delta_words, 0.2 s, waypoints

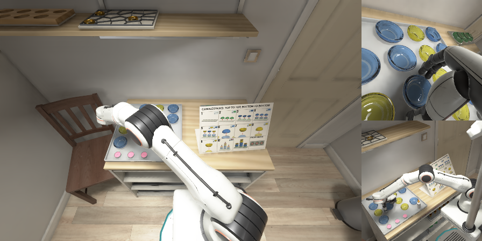R -273 793 579, 1 100 1, 79 -1 62, 96, tips 21 8 177, 34 125 178, 9 125 178, -14 57 94, -30 55 84. Base. Head 0 50. Camera 828, 0 77 64, 100 0 0

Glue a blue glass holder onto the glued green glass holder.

R up 1 tipaway 0 close 7t500503500i500496500m500495500r500500500l500500500 B500500500 E499500
